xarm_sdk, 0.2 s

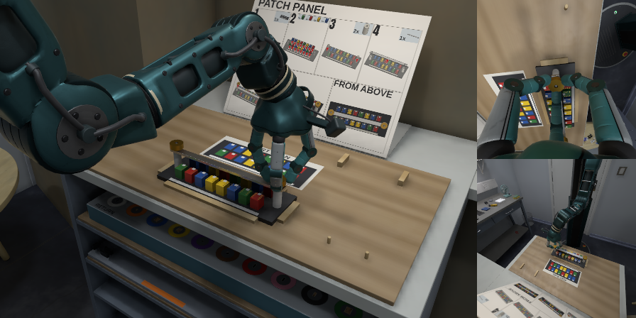R 425 -291 74, -2 1 -100, -43 90 1, 20, tips 0 -19 151, 15 9 151, -16 9 152. Base. Camera -177 -289 464, 86 9 -51, 10 -99 0
arm.set_servo_cartesian([425.5, -291.1, 74.2, 179.2, -0.6, -154.5])
arm.set_gripper_position(115)
arm.move_thumb(0.0, -19.1, 151.2)
arm.move_index(15.3, 8.8, 151.1)
arm.move_middle(-15.6, 9.0, 151.8)
base.move(0.0, 0.0, 0.0)

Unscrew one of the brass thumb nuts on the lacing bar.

arm.set_servo_cartesian([425.7, -290.1, 75.3, 180.3, -0.2, -138.5])
arm.set_gripper_position(31)
arm.move_thumb(0.0, -4.2, 144.2)
arm.move_index(-2.7, -2.2, 140.2)
arm.move_middle(5.3, -3.9, 138.9)
